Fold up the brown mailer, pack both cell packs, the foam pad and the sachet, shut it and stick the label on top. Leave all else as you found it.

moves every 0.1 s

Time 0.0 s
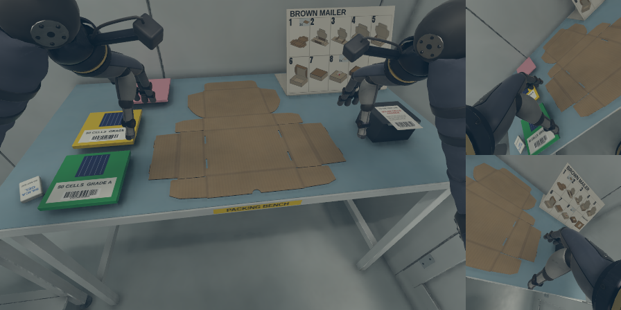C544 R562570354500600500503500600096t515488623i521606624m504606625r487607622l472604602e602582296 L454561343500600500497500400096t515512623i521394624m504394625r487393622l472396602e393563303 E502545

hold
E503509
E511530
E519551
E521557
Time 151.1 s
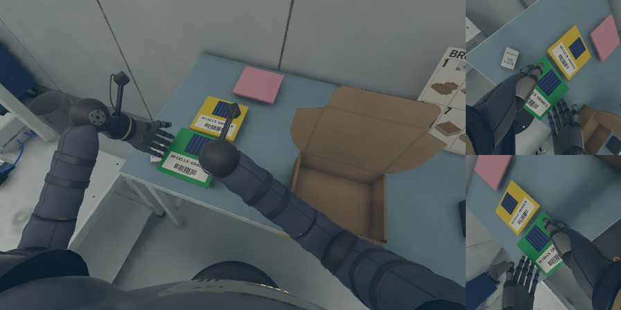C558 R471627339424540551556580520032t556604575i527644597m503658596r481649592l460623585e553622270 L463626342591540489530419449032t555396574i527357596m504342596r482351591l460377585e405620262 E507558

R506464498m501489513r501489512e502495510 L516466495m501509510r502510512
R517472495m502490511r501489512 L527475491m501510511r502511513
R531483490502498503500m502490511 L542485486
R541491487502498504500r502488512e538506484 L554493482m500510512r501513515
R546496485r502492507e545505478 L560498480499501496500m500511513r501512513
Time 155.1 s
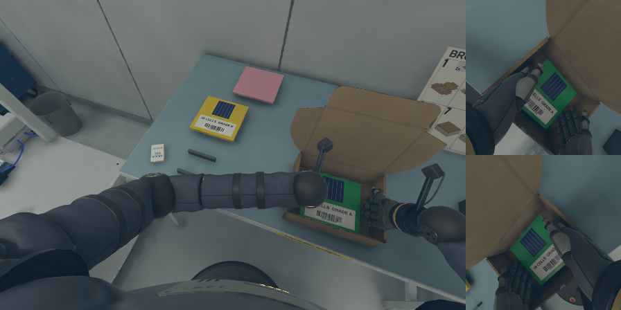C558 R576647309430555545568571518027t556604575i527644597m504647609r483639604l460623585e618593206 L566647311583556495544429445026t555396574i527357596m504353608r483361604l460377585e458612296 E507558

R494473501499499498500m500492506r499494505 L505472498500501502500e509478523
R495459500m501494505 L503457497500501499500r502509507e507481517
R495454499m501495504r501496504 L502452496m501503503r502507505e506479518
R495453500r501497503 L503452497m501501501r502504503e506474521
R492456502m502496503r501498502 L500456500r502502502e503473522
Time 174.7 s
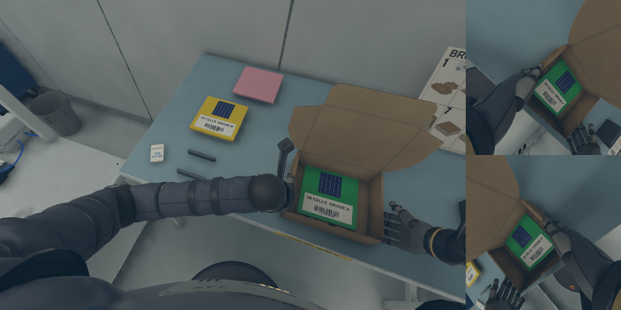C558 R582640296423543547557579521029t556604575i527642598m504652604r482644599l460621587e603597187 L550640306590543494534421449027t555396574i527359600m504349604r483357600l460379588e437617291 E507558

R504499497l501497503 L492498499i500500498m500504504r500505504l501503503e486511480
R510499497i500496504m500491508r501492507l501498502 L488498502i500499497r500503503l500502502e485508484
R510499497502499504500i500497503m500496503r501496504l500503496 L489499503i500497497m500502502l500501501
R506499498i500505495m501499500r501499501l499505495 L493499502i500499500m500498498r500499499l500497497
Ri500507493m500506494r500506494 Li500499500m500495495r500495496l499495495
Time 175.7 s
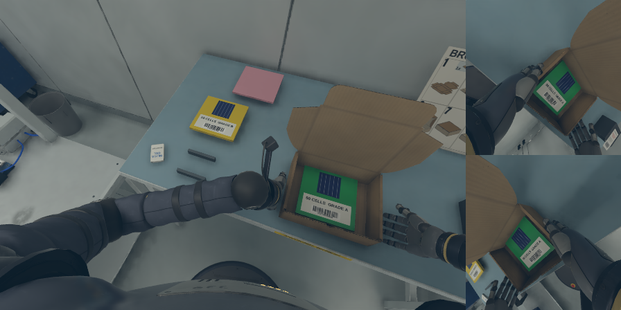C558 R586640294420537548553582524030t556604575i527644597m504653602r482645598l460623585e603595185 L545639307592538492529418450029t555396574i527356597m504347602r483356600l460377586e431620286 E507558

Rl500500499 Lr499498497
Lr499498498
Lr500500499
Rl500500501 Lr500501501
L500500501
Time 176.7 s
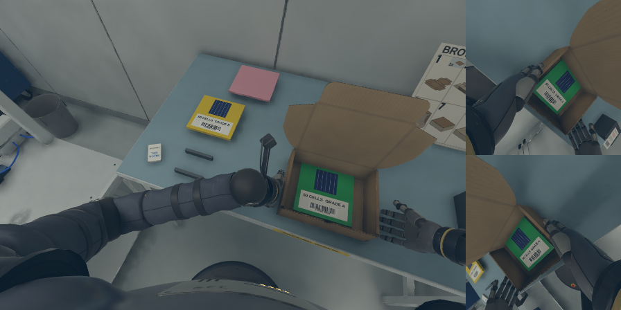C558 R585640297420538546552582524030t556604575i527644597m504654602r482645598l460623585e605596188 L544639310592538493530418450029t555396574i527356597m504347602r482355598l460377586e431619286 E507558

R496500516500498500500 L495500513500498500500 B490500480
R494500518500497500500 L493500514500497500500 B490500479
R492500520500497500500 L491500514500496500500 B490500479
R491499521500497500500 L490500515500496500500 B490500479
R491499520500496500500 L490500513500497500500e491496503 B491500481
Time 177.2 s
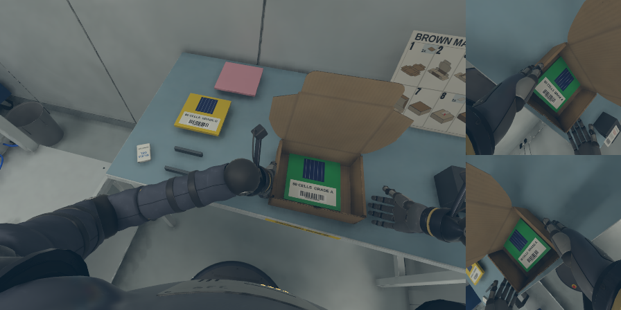C558 R582640307417537542551582527030t556604575i527644597m504654602r482645598l460623585e610600199 L540639317592538498533419452030t555396574i527356597m504346601r482355597l460377586e428618287 E507558

R492500518500496500500 L490500511500497499500e491496503 B492500484
R492500516500497500500 L491500510500497499500i499500500e492497500 B494500487
R492500512500498499500 L491500508500497499500 B496500491
R492500509500498499500 L492500505500498500500i500501500
R493500507500498500500 L492500503500498500500
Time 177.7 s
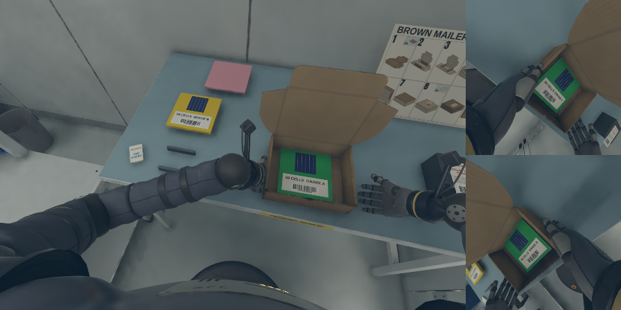C558 R577640315415538538550582530030t556604575i527644597m504654602r482645598l460623585e612603208 L535639322593538503535419454030t555396574i526356597m504346602r482355598l460377586e424617287 E507558

R494500506500498500500 L494500502500498500500
R496500503 L496501502
hold
Li500500501
hold
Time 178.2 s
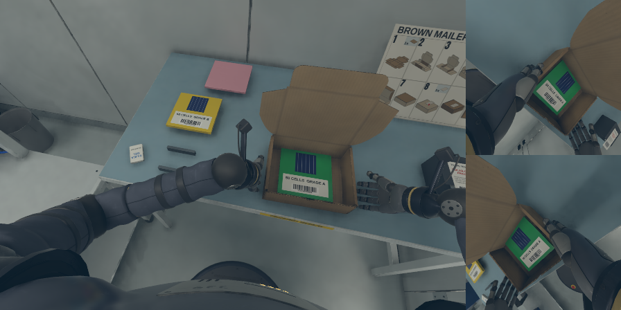C558 R576640316415538536549582531030t556604575i527644597m504654602r482645598l460623585e612603210 L533639323592538505536419454029t555396574i527357596m504346602r482355598l460377586e423617286 E507558

hold
R500478502 L501478502
R499456504 L502456503
R499445505 L503444504500501500500e512487525
R496449505500501500500 L500448505i500500499e509484526
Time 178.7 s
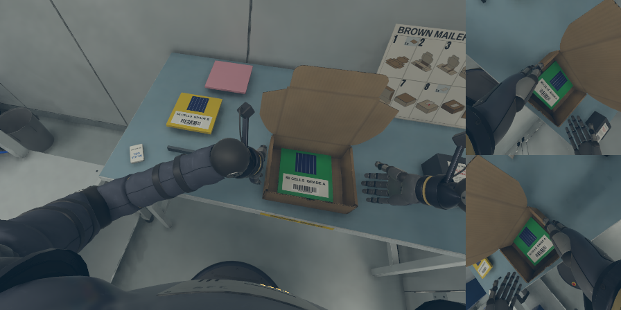C558 R576625317415538537550581530030t556604575i527644597m504654602r482645598l460623585e616599213 L534625324592538504536419454029t555396574i527357597m504347602r482355598l460377586e426614292 E507558

R478467508 L484467508
R458487512 L468487510
R447497513 L457498511
R446498513 L455500512
R447499513 L457500512e456485490
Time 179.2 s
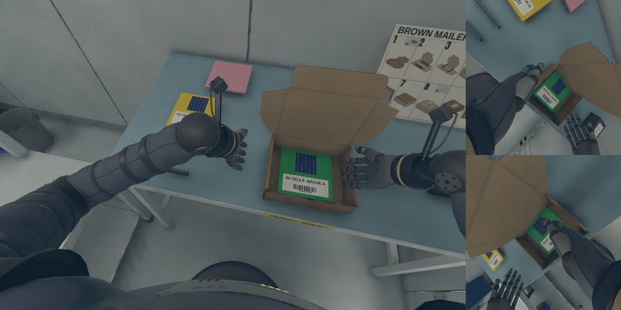C558 R556617323415538537550581530030t556604575i527644597m504654602r482645598l460623585e616604228 L518616329592538504535419454029t555396574i527357596m504347602r482355598l460377586e413609293 E507558

R449499513 L459500511500501500500
R449499513 L459499511
R448499513 L457499512
R447499513 L457499512
R447499512 L458499511
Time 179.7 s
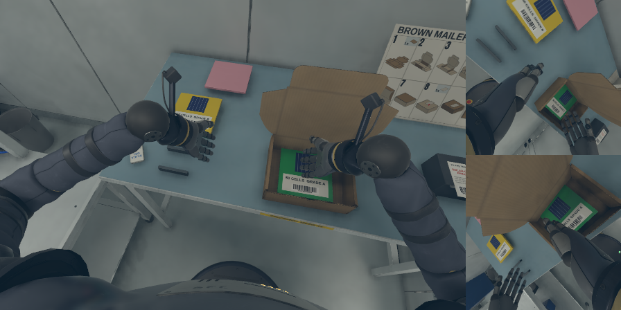C558 R528616330415538537550581530030t556604575i527644597m504654602r482645598l460623585e598617248 L495616335592538503535419454029t555396574i527357596m504347602r482355598l460377586e392599285 E507558

R448499512500501500500 L458499511
R448499512 L458500511
R448499513e458506530 L457499511e470470482
R448499513e460502529 L458499511500501500500
R452499516 L461499516
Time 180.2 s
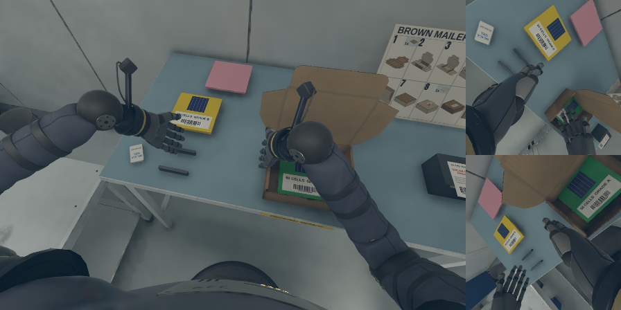C558 R500616336416538538550581530030t556604575i527644597m504654602r482645598l460623586e576622265 L473615341592538503535419454029t555396574i527357596m504347602r482355598l460377586e376585276 E507558

R459501520 L465501520
R467503528 L471502528
R474504535 L477504535
R481506542500501500500e480487525 L484505543
R486507547e484484526 L488507549
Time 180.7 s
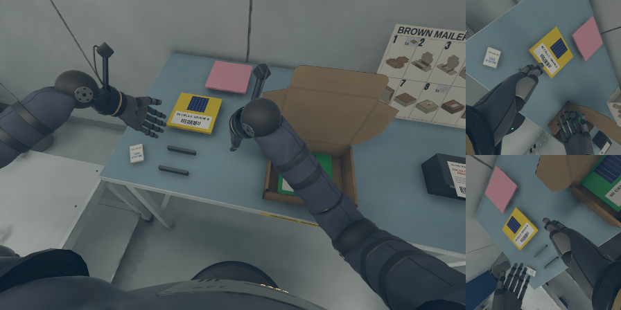C558 R483617352416538538550581530030t556604575i527644597m504654602r482645598l460623586e560618277 L458616357593538502534418453029t555396574i527357596m504347602r482355598l460377586e376583278 E507558

R489508550e486481527 L491507552
R491508551e494474533 L491507552500501500500
R492507552e501466539 L491507551
R493507552e501460540 L491507552
R492506552500501501500e494456538 L490507553
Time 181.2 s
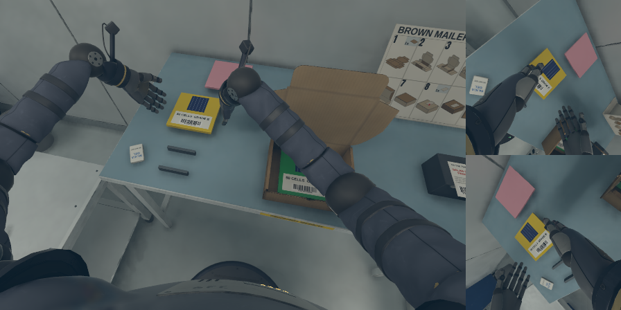C558 R476621379416538538550581530030t556604575i527644597m504654602r482645598l460623586e556602295 L453620385593537500533418453029t555396574i527357596m504347602r482355598l460377586e390588295 E507558

R493505550e487455532 L490507549
R498503532500501500500e489470520 L494504530
R501500512 L498501510
hold
hold
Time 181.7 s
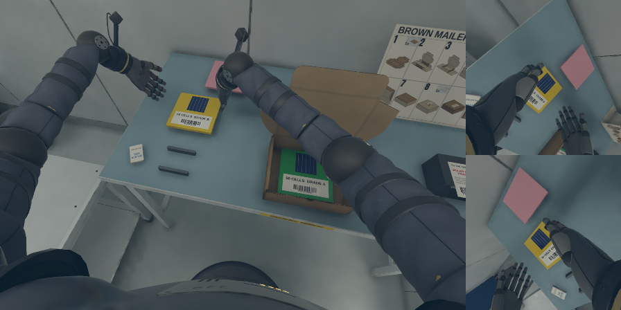C558 R474623393416538539550582529030t556604575i527644597m504654602r482645598l460623586e552590304 L450622398593537501533418453029t555396574i527357596m504347602r482355598l460377586e400586305 E507558

hold
hold
R501502502 L500501501
L501501501
hold
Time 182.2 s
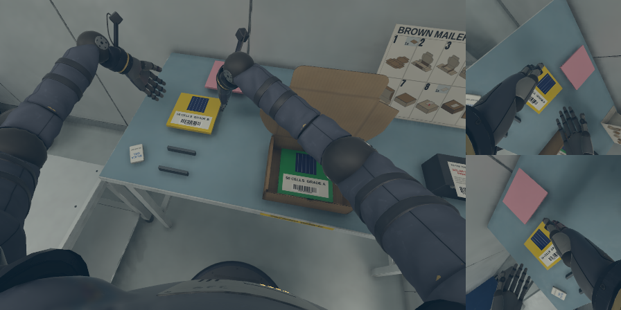C558 R475624393416538539550582529030t556604575i527644597m504654602r482645598l460623586e552590304 L450622398593538501534418453029t555396574i527357596m504347602r482355598l460377586e400586305 E507558

R500499500
hold
hold
R499515500e500500501 L502515499
R498530499e500499501 L504529499
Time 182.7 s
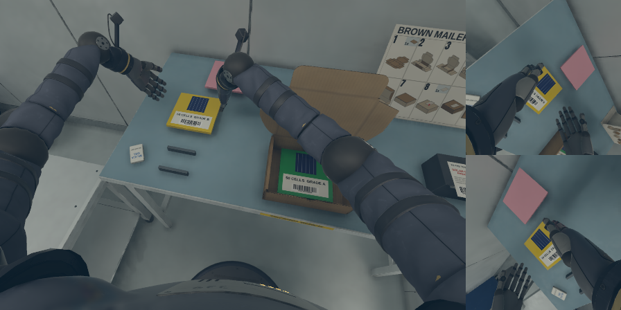C558 R474625394416538539550582529030t556604575i527644597m504654602r482645598l460623586e552590305 L450624398593538501534418453029t555396574i527357596m504347602r482355598l460377586e401587306 E507558

R497536500500501500500e497497502 L505536498500501500500
R496532501e493495502 L505532499
R494525501e489494502 L507525498
R492516501e486493503 L509516498
R491507502e485492503 L510508497
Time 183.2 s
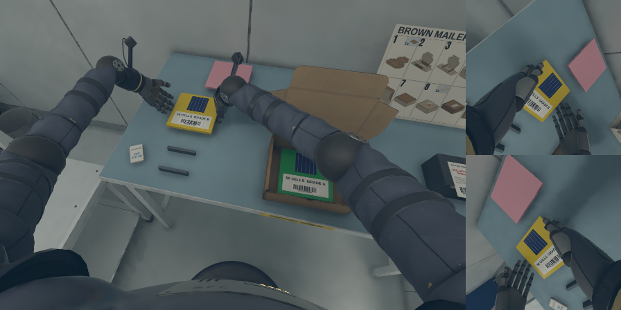C558 R472641394416537540550582529030t556604575i527644597m504654602r482645598l460623586e547587305 L454639397593537500533418453029t555396574i527357596m504347602r482355598l460377586e406592305 E507558

R489502502e485492502 L511502497
R489500503e484492502 L512500497
R489499502m500501498r500501499e484493501 L513500497
R490499501r500499501e488494501 L512500498
R491498501m500498502r500497503l500499501e493495501 L510499499
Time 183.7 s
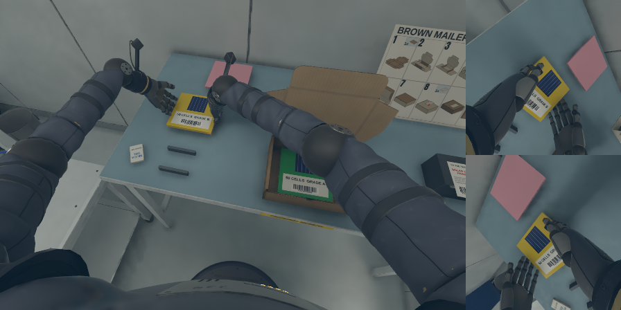C558 R468641395417540540552581528032t556604575i527644597m504657597r482648593l460625583e540583307 L458640397592540502536419453031t555396574i527357596m505342596r482351592l460377586e406593305 E507558

R493492501m500497504l500498502e500494503 L509493499
R494484500r501495506l500497503 L508485499m500505507
R494473500m501495506r501496505 L507474498m500506508r501506507
R494465498r502493509 L506465497m500507509r501506508
R494458497m502494507r502492510 L506459497m501508510r501507509
